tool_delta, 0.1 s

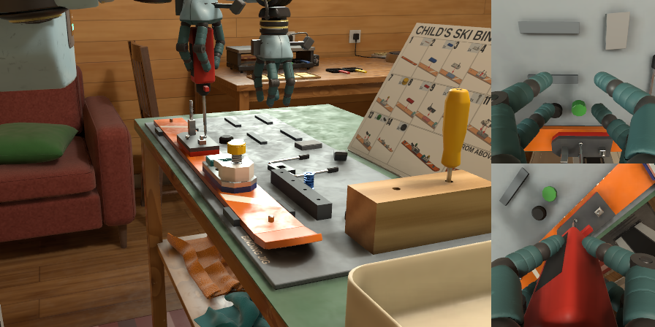R -86 129 1069, 0 100 5, -40 5 -91, 15, tips 21 -15 128, 19 16 128, -19 17 129, -19 -19 130. L 59 210 1142, 0 100 0, 34 0 -94, 39, tips 19 28 131, 19 -28 131, -19 -28 131, -19 28 131. Base. Camera 1140, 0 30 95, 100 0 0

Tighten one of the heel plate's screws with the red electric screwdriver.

R500500508500500500486t498523488i500464476m500461474r500541473 L501500501500500500501t500500500i500499500m500500500r500500500 B500500500
